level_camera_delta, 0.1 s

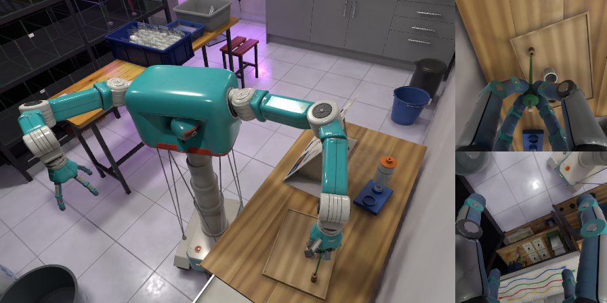R -566 728 616, 0 100 0, 96 0 -28, 126, tips 0 -73 123, 72 0 123, 0 72 123, -72 0 123. L 195 859 433, -1 100 0, -100 -1 -2, 12, tips 0 12 122, 13 0 123, 0 -13 122, -12 0 123. Base. Camera 1083, -7 70 71, 100 10 0

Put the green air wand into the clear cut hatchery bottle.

R500500500m500500500r500500500 L520471522500500500488t500487493i479500487m500519488r520500488 B500500500
